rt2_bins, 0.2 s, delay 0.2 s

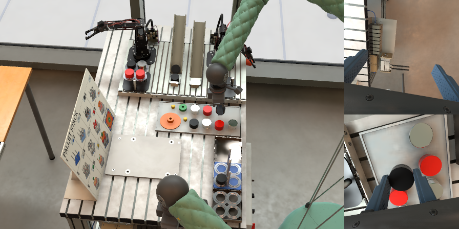R 634 -205 37, -14 -1 -99, -10 99 0, 39. L 697 482 277, 0 0 -100, 0 100 0, 110. Base. Camera 566 1105 1601, 13 -61 -78, -98 -20 0

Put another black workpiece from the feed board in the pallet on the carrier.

0 124 167 127 128 128 128 252 129 129 127 128 128 128 0 128 128 128
